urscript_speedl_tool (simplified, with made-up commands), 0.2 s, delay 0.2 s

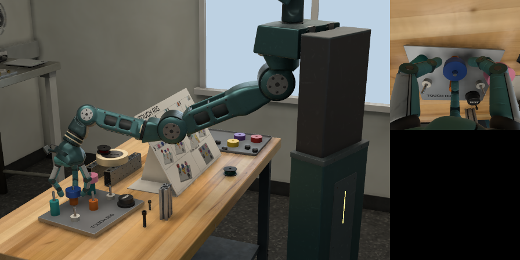R -392 715 1605, 1 100 1, 84 -1 54, 60, tips 0 -39 152, 33 19 153, -33 19 153. Base. Camera 780, 0 31 95, 100 1 0

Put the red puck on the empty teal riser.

speedl(in_tool([-0.061, 0.042, -0.146, 0.12, 0.08, 0.00]), a=5)
rq_move(150)
set_thumb([0.000, 0.000, 0.000])
set_index([0.000, 0.000, 0.000])
set_middle([0.000, 0.000, 0.000])
set_base([0.000, 0.000, 0.00])
